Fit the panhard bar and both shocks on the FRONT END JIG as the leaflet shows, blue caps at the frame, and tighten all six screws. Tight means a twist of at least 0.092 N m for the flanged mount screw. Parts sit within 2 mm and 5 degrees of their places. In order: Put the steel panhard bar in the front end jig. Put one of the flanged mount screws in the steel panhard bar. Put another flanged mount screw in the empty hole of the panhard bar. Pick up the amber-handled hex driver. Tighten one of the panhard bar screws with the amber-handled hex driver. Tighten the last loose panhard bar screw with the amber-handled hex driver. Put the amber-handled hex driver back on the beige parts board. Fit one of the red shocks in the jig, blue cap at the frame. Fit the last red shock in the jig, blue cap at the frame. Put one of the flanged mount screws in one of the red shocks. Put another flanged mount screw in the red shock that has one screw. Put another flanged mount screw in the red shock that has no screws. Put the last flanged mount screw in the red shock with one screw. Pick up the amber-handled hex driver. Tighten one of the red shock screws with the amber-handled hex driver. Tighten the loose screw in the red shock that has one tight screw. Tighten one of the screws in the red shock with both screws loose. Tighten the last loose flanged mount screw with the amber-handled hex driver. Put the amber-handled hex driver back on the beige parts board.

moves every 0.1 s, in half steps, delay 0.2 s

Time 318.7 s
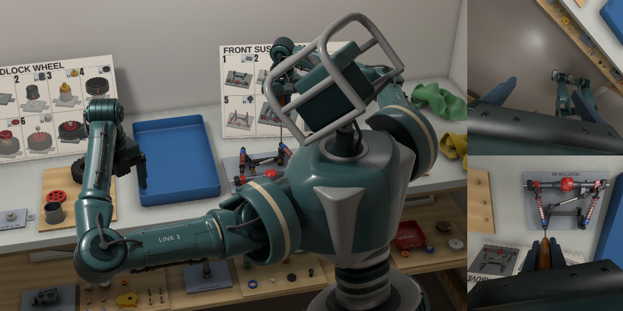C536 R528768673502600498413501450020e597729651 L430730535496600499577504564110e435710469

R500498500500386500500
R499500502500386500500
R499500502500386500500
R497500501500386500500
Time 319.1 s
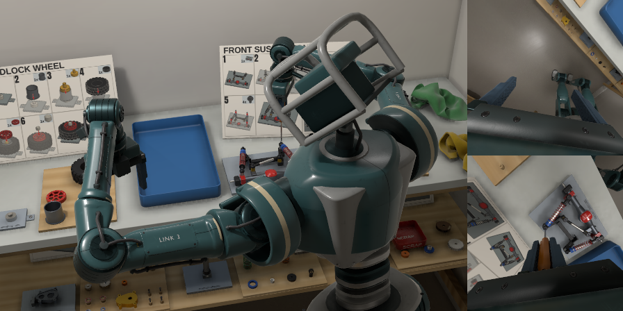C536 R529768674503600501482501402020e597728651 L430730535496600499577504564110e435710469

R498500499500386500500
R500500500500386500500
R499498502500386500500
R499498502498386499500
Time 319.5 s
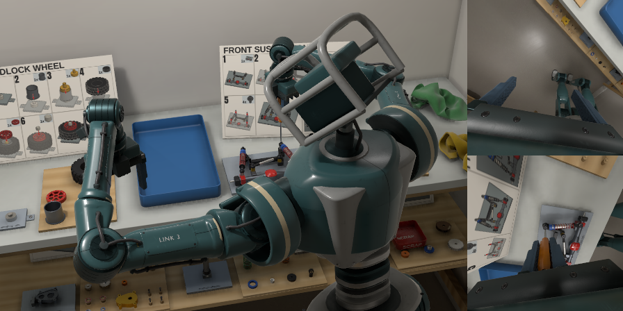C536 R530768675502600503555501416020e597728651 L430730535496600499577504564110e435710469

R498500499500386500500
R498500499500386500500
R500500500500386500500
R500500500500386500500
